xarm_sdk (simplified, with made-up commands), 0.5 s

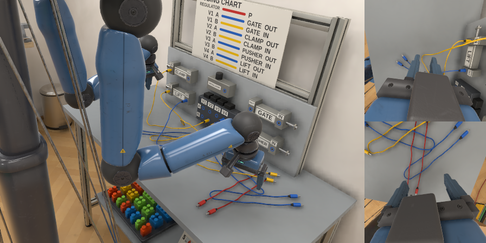R 401 -319 130, 32 12 -94, 35 -94 0, 94. L 460 308 180, 15 34 -93, 98 -14 11, 30. Base. Camera -240 -741 702, 59 65 -48, 77 -64 8
right.set_servo_cartesian([401.3, -319.1, 129.7, -179.9, -20.0, 20.3])
right.set_gripper_position(850)
left.set_servo_cartesian([460.2, 307.8, 179.5, 173.1, -21.0, 84.3])
left.set_gripper_position(267)
base.move(0.0, 0.0, 0.0)

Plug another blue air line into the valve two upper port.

right.set_servo_cartesian([401.6, -318.9, 129.7, -179.9, -20.0, 20.3])
left.set_servo_cartesian([403.8, 281.5, 94.9, 173.7, -16.0, 125.7])
